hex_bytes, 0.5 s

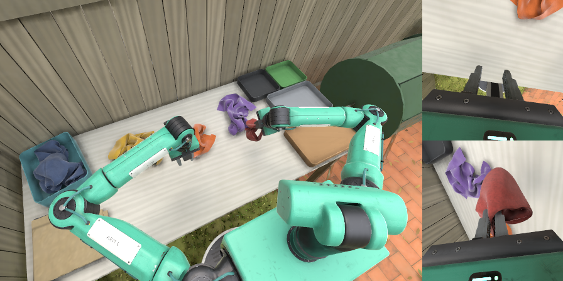R 234 846 622, -18 87 47, 32 50 -81, 9. L -87 802 411, 1 100 0, 90 -1 44, 40. Base. Camera 1067, 2 85 53, 100 -2 0

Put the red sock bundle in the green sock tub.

8117FD80B800800800F31807813801800800800A3D9382D3800
